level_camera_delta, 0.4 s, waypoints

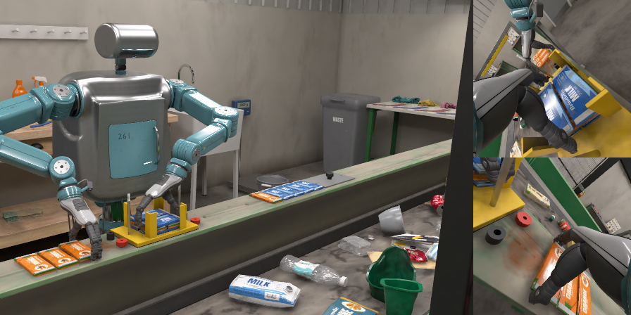R -391 583 1325, -5 100 -7, 71 -2 -70, 96, tips 15 -19 118, 21 112 121, 4 111 123. L -213 551 1480, 5 100 -8, 70 2 71, 96, tips 15 26 115, 21 -120 116, 4 -120 116. Base. Camera 593, 1 23 97, 100 -3 0

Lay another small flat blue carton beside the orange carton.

R500500500500500500500t500498499i500501499m500502499 L499500501t500496503i500508505m500507505 B500500500
